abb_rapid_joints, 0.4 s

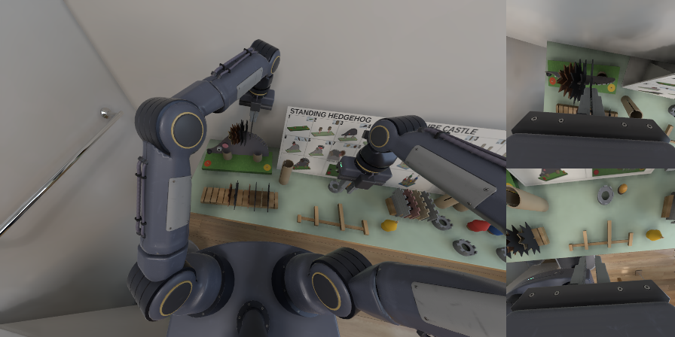R joints -20 -12 -18 119 -24 75 21, 293 -284 225, 0 1 -100, -19 -98 0, 16. L joints -33 50 -2 49 -26 87 28, 576 -2 268, 16 12 -98, -8 -99 -14, 2. Torso joints 479. Base. Head 0 54. Camera 45 -2 682, 58 0 -81, 0 -100 0
T_ROB_R: MoveAbsJ [-20.5,-11.7,-17.8,119.1,-24.2,74.6,21.2], vmax, fine, tool0;
T_ROB_R: g_MoveTo 16.4;
T_ROB_L: MoveAbsJ [-33.3,50.3,-1.9,49.4,-26.4,87.3,27.8], vmax, fine, tool0;
T_ROB_L: g_MoveTo 1.7;
Set_torso [478.5];
Set_base [0.0,0.0,0.0];
Set_head [-0.1,54.5];

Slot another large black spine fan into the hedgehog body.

T_ROB_L: MoveAbsJ [-32.7,50.0,-2.1,52.4,-26.5,84.6,28.4], vmax, fine, tool0;
T_ROB_L: g_MoveTo 0.0;
Set_base [0.0,0.1,0.0];
Set_head [-0.2,54.4];
